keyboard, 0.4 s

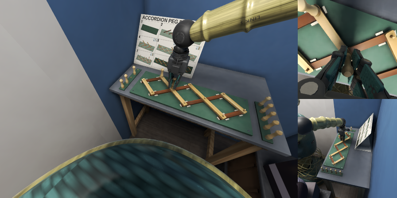R 128 380 420, 0 100 0, 91 0 -42, 14. Base. Camera 435, 0 77 64, 100 0 0

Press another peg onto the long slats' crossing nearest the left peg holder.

> a4 f7 x14
